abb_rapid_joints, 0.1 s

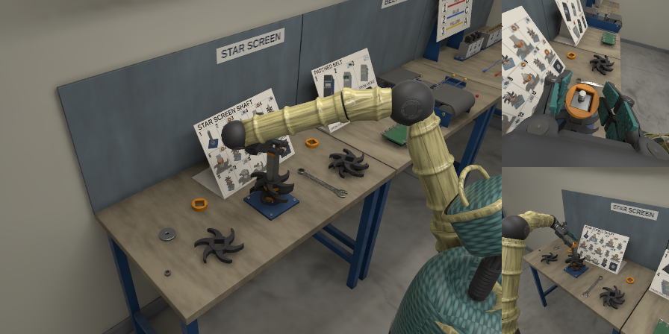R joints 154 2 17 89 122 99 133, 727 -283 268, -15 -83 -54, -96 25 -11, 56. Torso joints 330. Base. Camera 212 806 1062, 39 -70 -60, -87 -49 0
MoveAbsJ [154.0,2.3,17.1,89.2,121.7,99.4,132.8], vmax, fine, tool0;
g_MoveTo 55.8;
Set_torso [329.8];
Set_base [0.0,0.0,0.0];

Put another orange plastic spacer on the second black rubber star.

MoveAbsJ [153.7,3.5,17.5,88.7,122.6,99.2,131.9], vmax, fine, tool0;
g_MoveTo 46.0;
Set_base [0.1,0.0,0.0];
